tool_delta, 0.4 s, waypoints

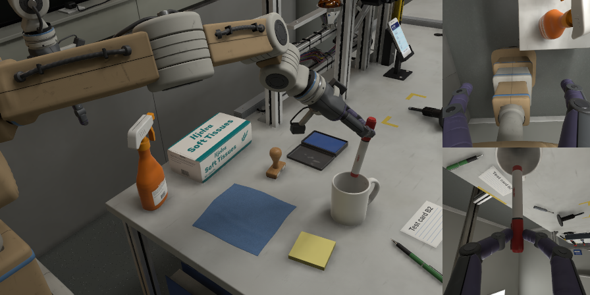R 248 468 732, 73 67 11, -14 0 99, 10, tips 0 -12 145, 0 15 145. L -381 420 827, 0 100 0, 75 0 -66, 126, tips 0 75 146, 0 -74 147. Camera 693, -5 55 83, 100 9 0

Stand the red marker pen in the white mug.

R543500531500500500490t500528484i500460475 L500500500500500500500
